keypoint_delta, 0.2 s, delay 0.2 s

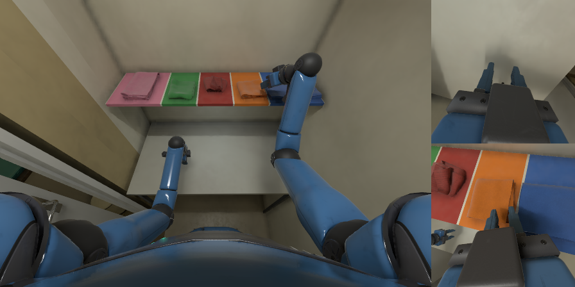R 236 384 614, -25 70 67, 93 -2 37, 25. L -188 785 442, 0 99 17, 3 17 -98, 40. Base. Head 0 54. Camera 1694, 0 81 58, 100 0 0

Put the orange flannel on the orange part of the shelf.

R485492490511512496517486516 B500500500
